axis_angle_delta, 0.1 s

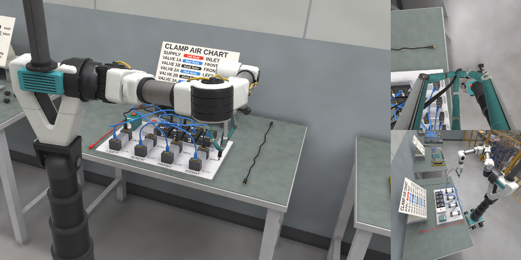R 187 -543 1066, 0 0 -100, -72 69 0, 3, tips 0 -8 200, 7 4 199, -7 5 200. Base. Camera -1025 -635 1803, 86 14 -48, 18 -98 5

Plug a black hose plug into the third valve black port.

position: 2.2 0.2 4.4; rotation: 0.01 0.02 1.00 10.8; gripper: 0.0; thumb: 0.0 1.0 -0.3; index: -0.8 -0.5 -0.3; middle: 1.0 -0.7 -0.4
base: 0.0 0.0 0.0
